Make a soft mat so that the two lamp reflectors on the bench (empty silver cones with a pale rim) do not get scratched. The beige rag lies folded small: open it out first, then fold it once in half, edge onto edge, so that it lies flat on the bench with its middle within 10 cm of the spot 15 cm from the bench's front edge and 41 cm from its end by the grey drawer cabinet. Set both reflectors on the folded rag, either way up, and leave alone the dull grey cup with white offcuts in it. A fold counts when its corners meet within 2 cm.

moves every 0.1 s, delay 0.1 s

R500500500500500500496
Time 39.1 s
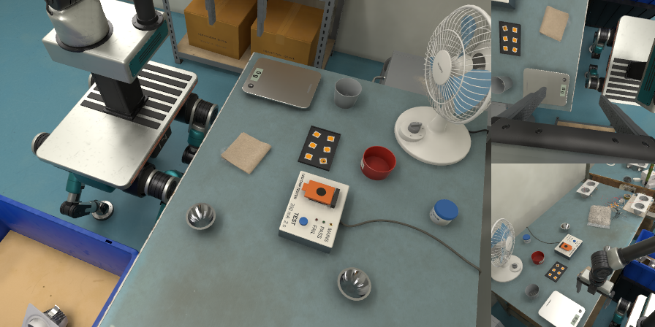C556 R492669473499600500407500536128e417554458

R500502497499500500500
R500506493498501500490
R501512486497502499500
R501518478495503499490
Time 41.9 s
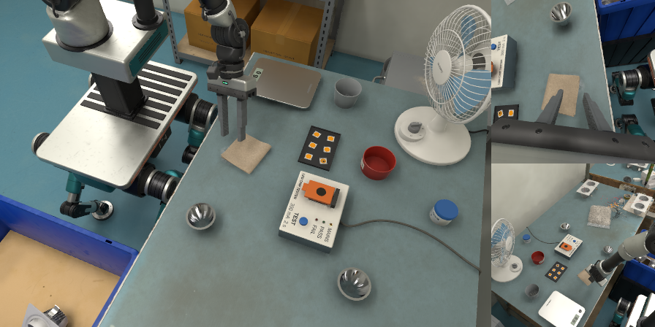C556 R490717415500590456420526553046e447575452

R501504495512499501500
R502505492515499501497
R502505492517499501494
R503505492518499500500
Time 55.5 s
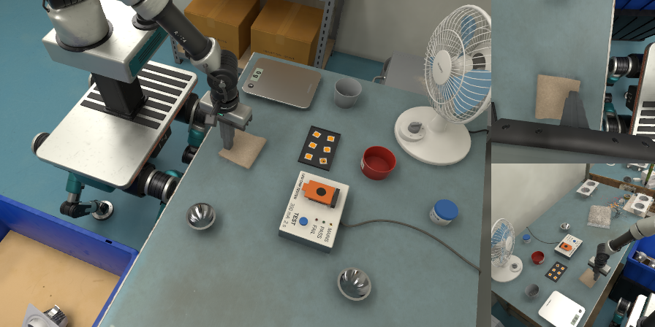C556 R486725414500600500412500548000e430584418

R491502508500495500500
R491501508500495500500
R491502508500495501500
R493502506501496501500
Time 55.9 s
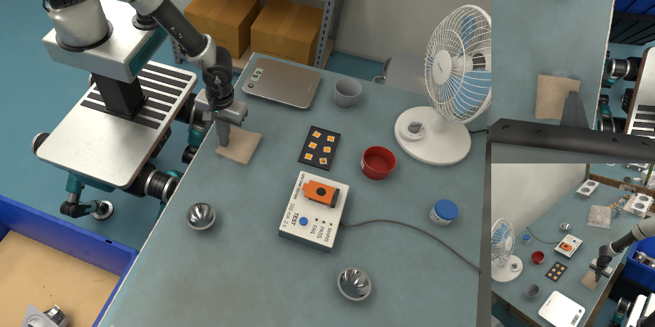C556 R483725417500600499409500541000e429582420

R495501505501497500500
R496501504501498500500
hold
hold
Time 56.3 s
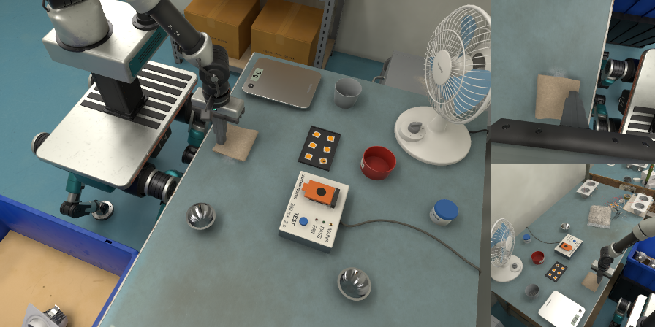C556 R481724418500600500407500537000e429582420

hold
R499498501
R498494501500500500514
R497491500499500498507
R497490499498500496505
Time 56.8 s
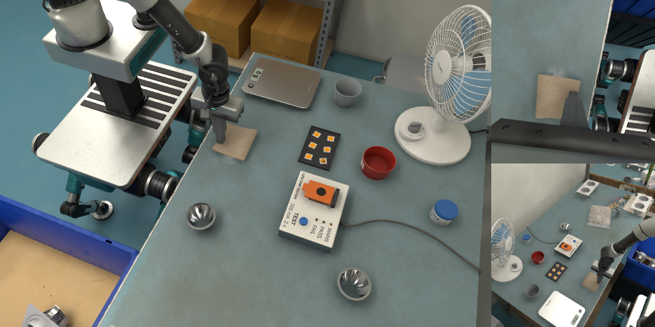C556 R481724419500600500407500537003e428581420

R496492496497500492500
R496495495495500489505
R495498495495500487500
R495499496494500486504
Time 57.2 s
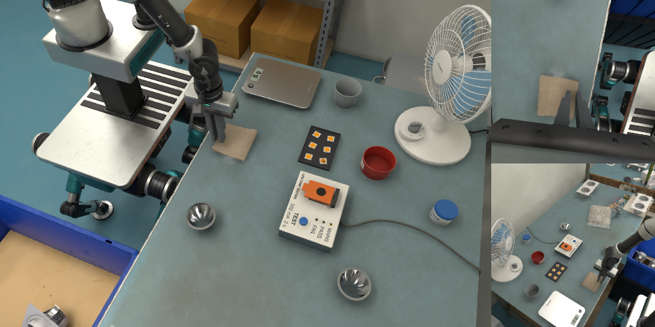C556 R480721418506600497407506537012e425576423

R495499497495500486500
R495499498495500487504
R495498498495500487500
R496497496495500486503
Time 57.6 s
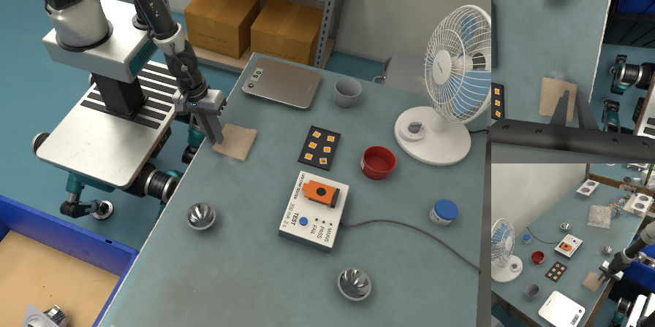C556 R478721417523597490410525535019e431570436

R496496494494500485500
R495496492493500485504
R495497492493500485500
R496498493493500486500
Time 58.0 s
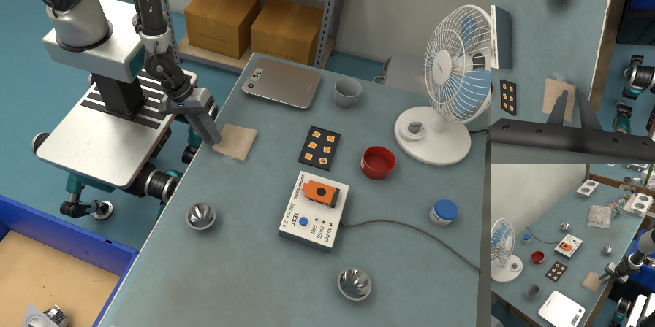C556 R476720416539591485416542533026e442571450

R497499495494500487500
R497500497495500488500e518520495
R498500497496500490500
R499501497497500492505
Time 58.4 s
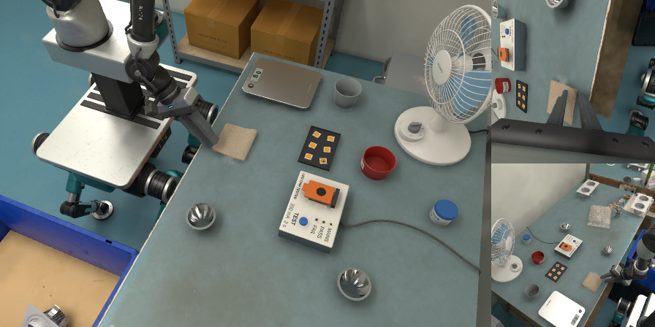C556 R475719414553582479424557530026e448577450

hold
hold
R501500500499500499497
hold
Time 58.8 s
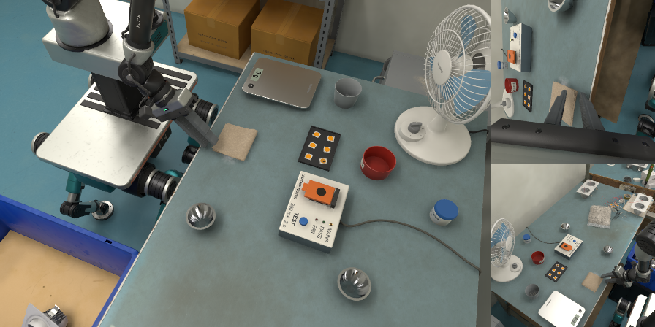C556 R475719413559577477428563528031e451581448

hold
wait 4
R500501500
R501502499
R501503499
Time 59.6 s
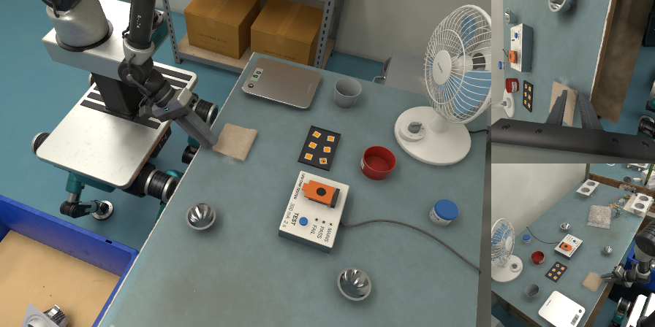C556 R475720413559577476428564527028e451581448

R501503499
R501503499
R501502499
R502502498
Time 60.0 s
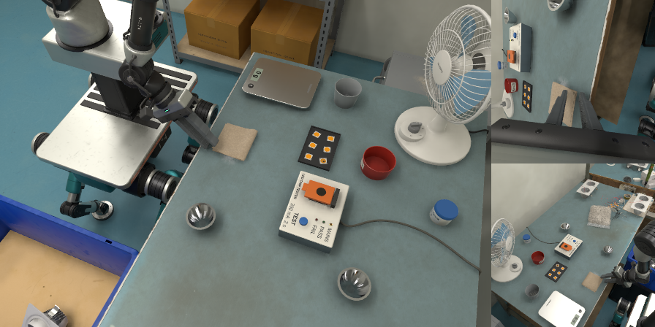C556 R475721413559577476428564527028e452582448

hold
R501502499
R500502499
R500500500
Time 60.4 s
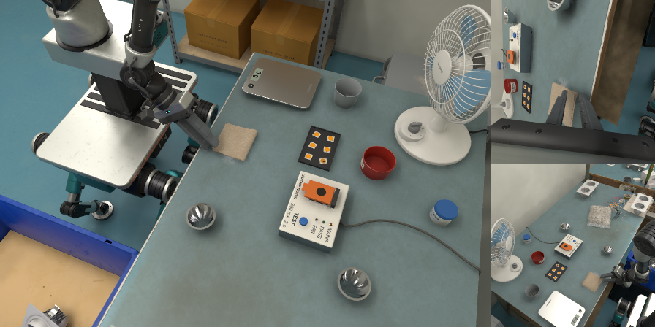C556 R475721412559577476428564527028e452583447

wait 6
R500500499
R501500498
R502499497
R503499497501501500500
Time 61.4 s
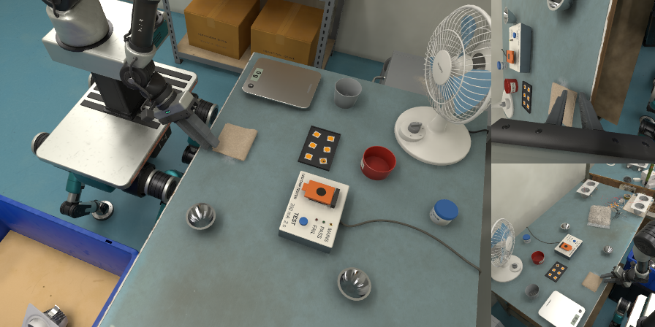C556 R475721412559577476428564527028e452583447

R504499497
R504500496
R504500497
R504500498
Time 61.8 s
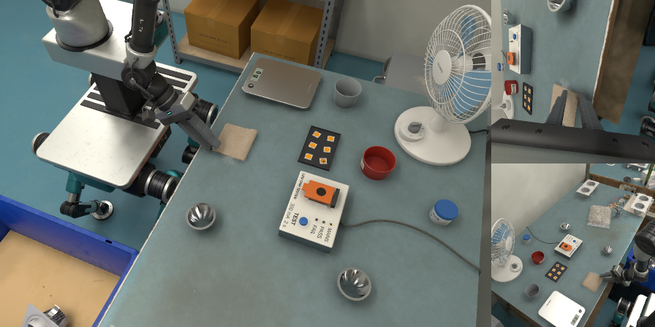C556 R477721411559577476428563529028e451582447

R504499499
R504499498
R504499498
R504499498
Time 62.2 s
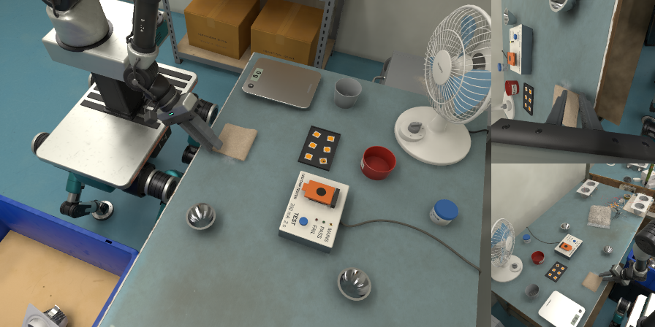C556 R478721410559577476428563529028e451582447

R504499499
R504499499
hold
hold
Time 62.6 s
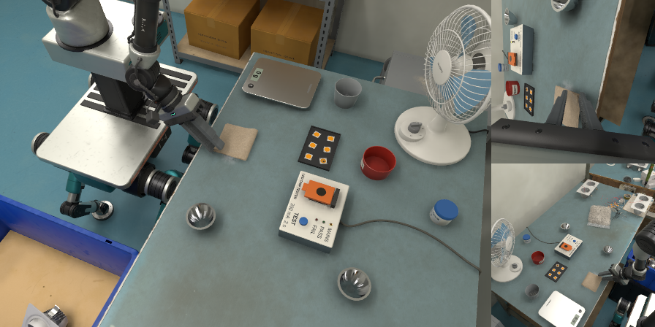C556 R479720410559577476428563529028e451582447

hold
R500501499500500500495
R499501499500500500490
R498502500
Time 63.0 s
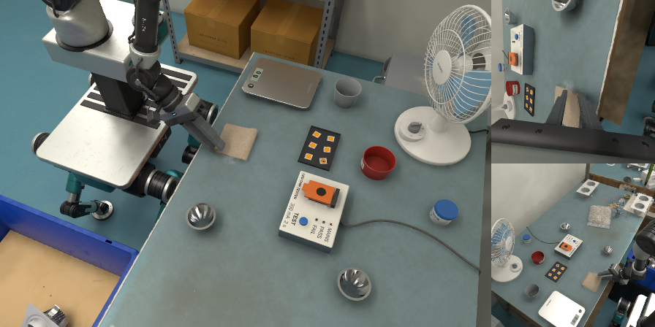C556 R480720410559577476428563529025e451582447

R498502500500500500495
R498502501
R498502500500500500496
R498501501
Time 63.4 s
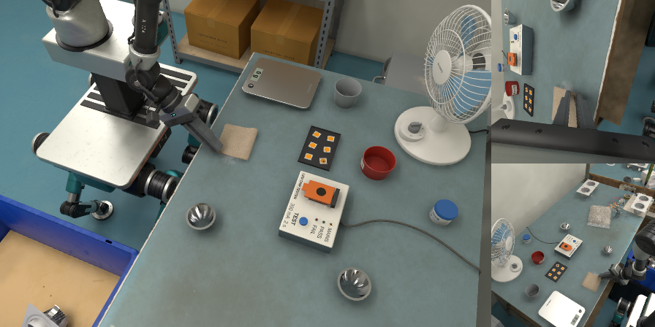C556 R479721409559577476428563529013e451582447

R498501500
hold
hold
hold
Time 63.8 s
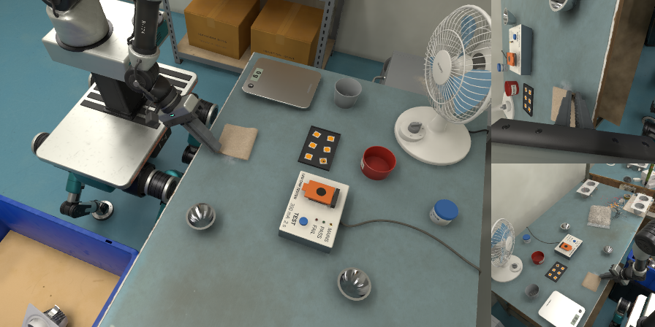C556 R478721410559577476428563529009e451583446

R500500500500500500497
R500501500
R500501500500500500505
hold
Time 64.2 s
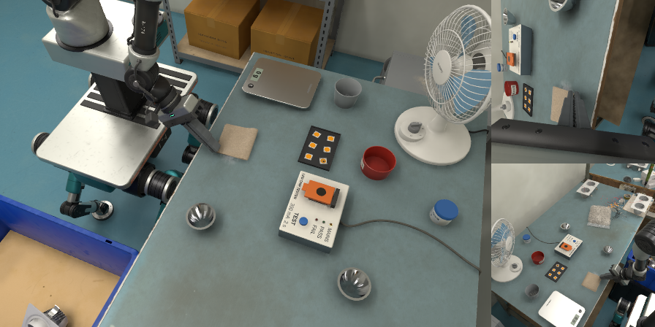C556 R478722410559577476428563529004e451583446

hold
R500501500
R499501501500500500493
hold
hold
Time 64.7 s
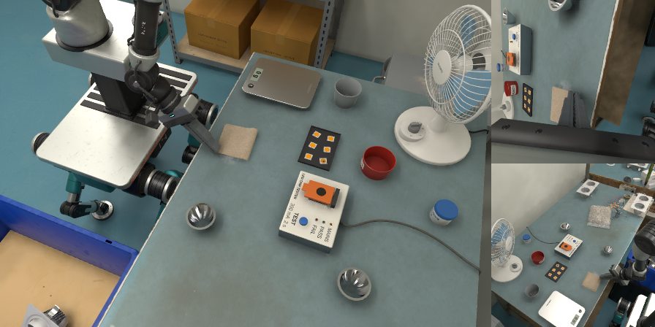C556 R478722410559577476428563529002e451583446

hold
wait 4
Re498500496
Re490497486
Re482494476
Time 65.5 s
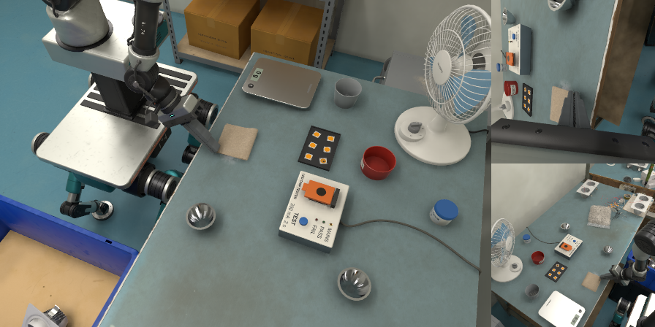C556 R478722410559577476428563529002e451583446

R500500500e476492470
R500500500e473493469
Re472495470
Re472496471
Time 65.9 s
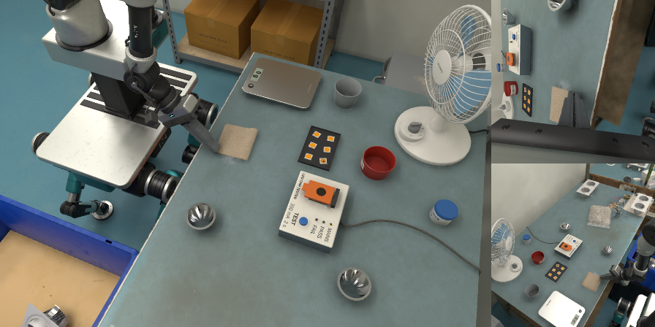C556 R478722410559577476428564529002e445581437

Re473497472
R500498500
R501496500501500502500
R501494501502499504500
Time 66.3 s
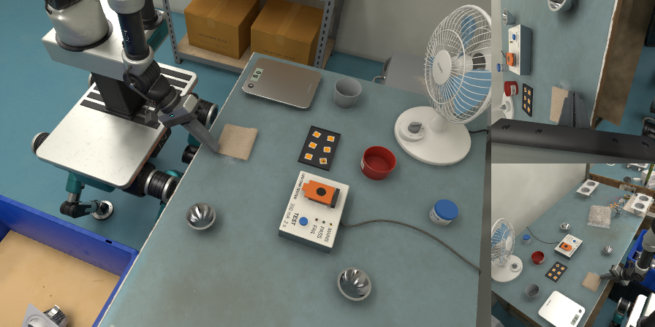C556 R478722410559577476428563529002e436579428

R502491501502500506500
R501487500503500507500
R502485500503500509500
R502484499504500509500
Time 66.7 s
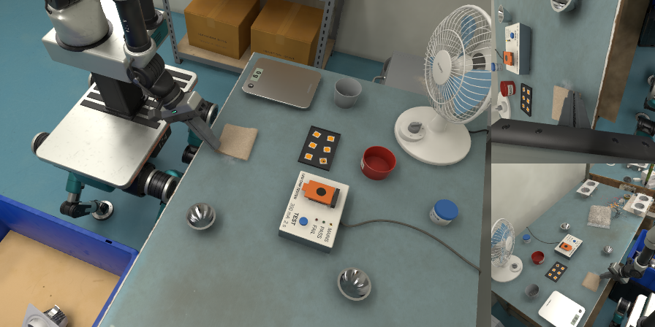C556 R479718410553582478424558530002e433574431

R504484498504500509500
R505484497504500509500
R506485498503500509500
R507486498503500509500
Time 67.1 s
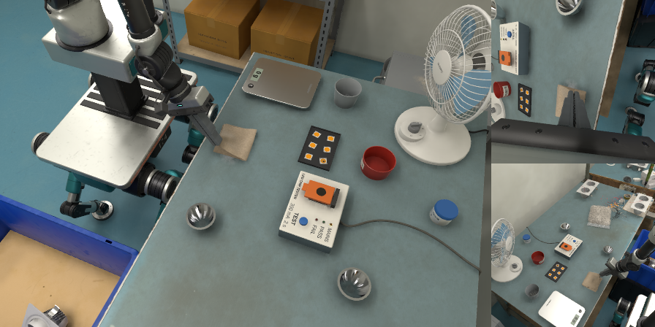C556 R480713409544588482418548533002e427567435

R508487498503500509500
R509487497504500509500
R510487496504500509500
R510487495504500509500
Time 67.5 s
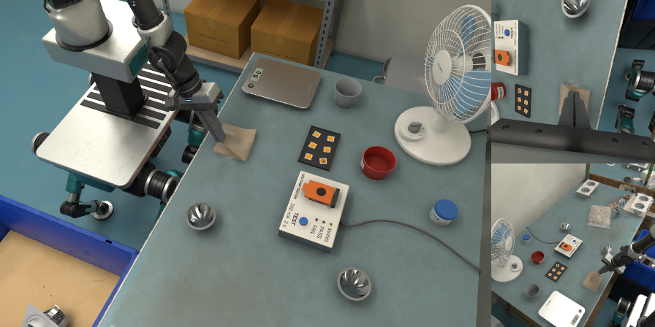C556 R483709409535593486414537534002e422564436

R511489495503500509500
R511489495503500508500
R512490495503500508500
R513491495504500508500
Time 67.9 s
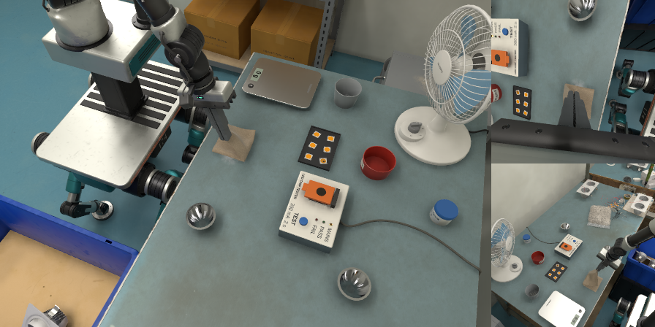C556 R487705407525596489410527535002e419565433

R514493495504500509500
R513495495503500508500
R512496496503500507500
R510497497502500506500
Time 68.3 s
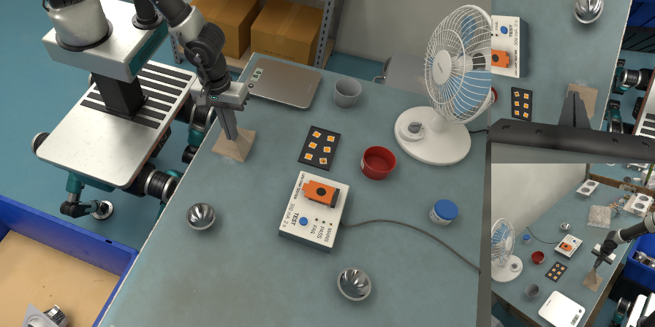C556 R491702405515599494408516536002e421568430

R508497498
R505498499501500503500
R502499499
hold
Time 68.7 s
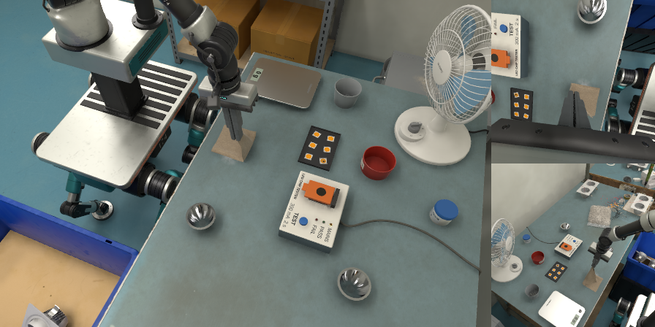C556 R493701404510599495408511537002e424570429

hold
hold
hold
hold
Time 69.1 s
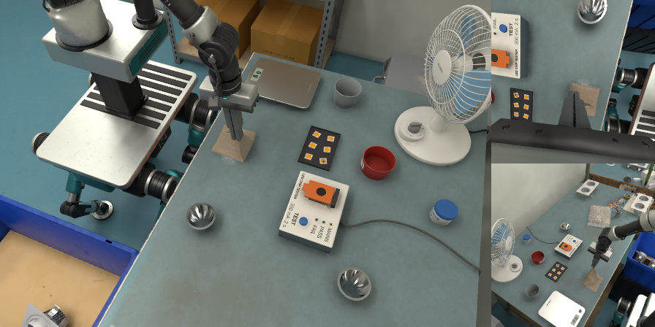C556 R494701404510599496408511537002e425571429

hold
hold
hold
hold
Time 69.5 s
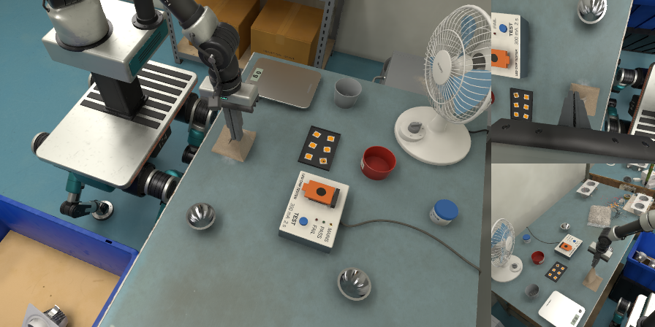C556 R494701404510599496408511537002e425570429

hold
hold
hold
hold
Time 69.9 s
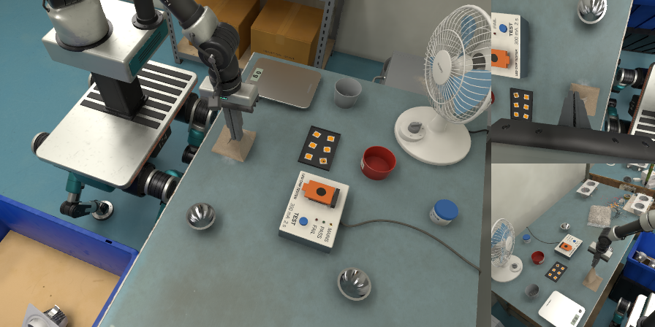C556 R494701404510599496408511537002e425570429

hold
hold
hold
hold
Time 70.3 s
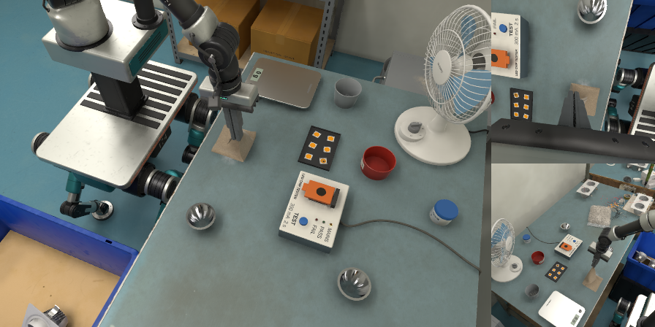C556 R494701404510599496408511537002e425570429

hold
hold
R502499501
R504498503500500501500
R508497506501500503500
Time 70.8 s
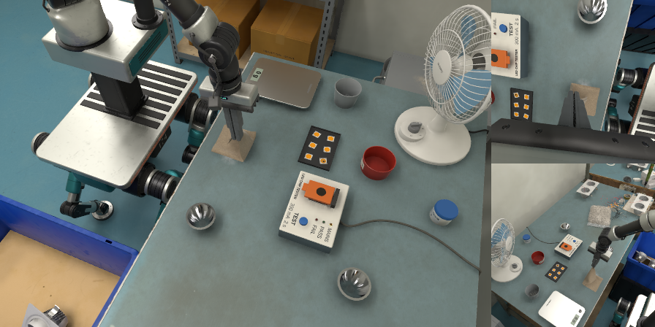C556 R494701404510599496408511537002e425570429

R510497508501500504500
R514496509502500504500
R516495510502500505500
R518495511502500505500
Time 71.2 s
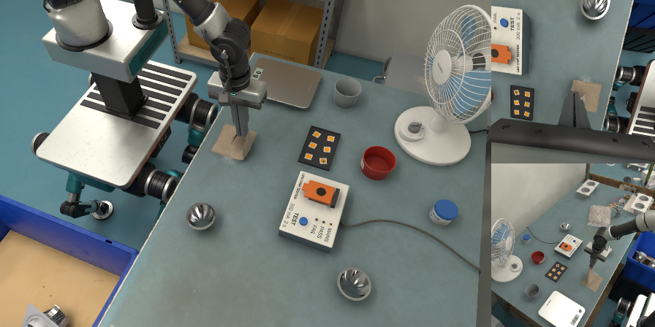C556 R498700407506600497407507537002e428572430

R518497512502500505500
R518498512502500504500
R518499511
R518501511
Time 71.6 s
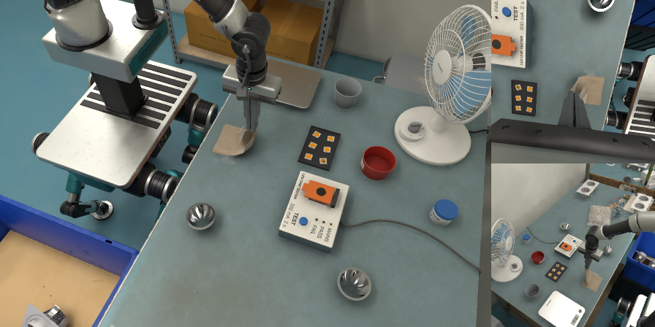C556 R503699411501600499407501537002e433575430

R518503512500499501500
R518504512
R519505511
R518507509
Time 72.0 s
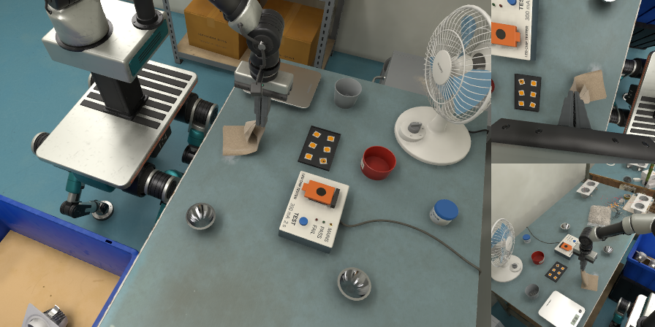C556 R510700415499600500407499536002e438579432

R518510506
R517512502e512516497
R515513499
R514513497
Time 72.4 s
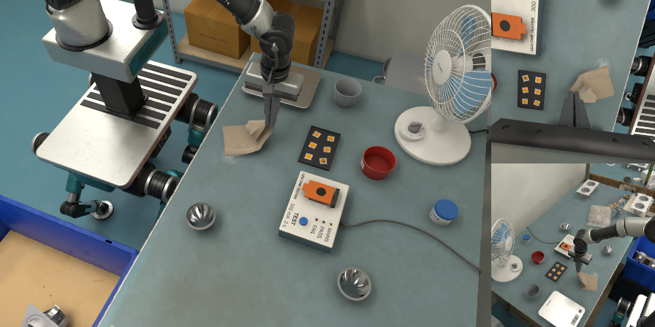C556 R516703417499600500407499536002e443583432

R512513496
R510511496
R507508497
R505504499
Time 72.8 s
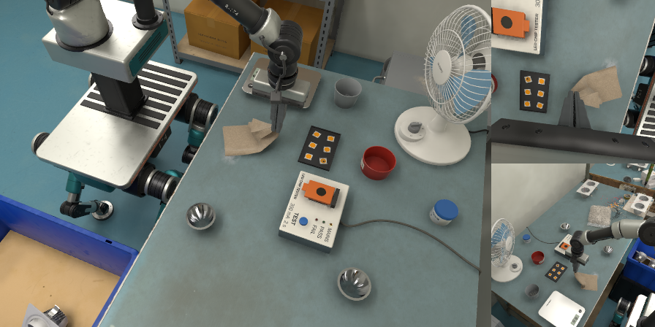C556 R520707415499600500407499536002e446589431

hold
R501500500
hold
hold
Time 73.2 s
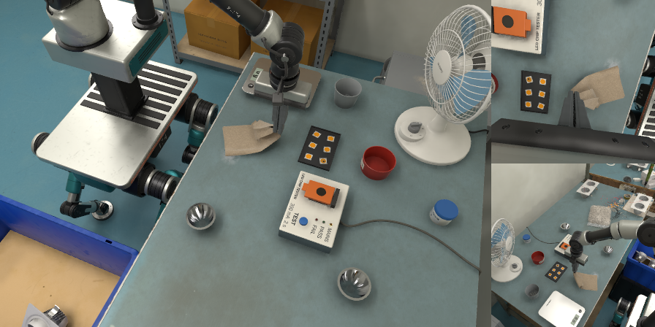C556 R521708415499600500407499536002e447590431

hold
hold
hold
hold
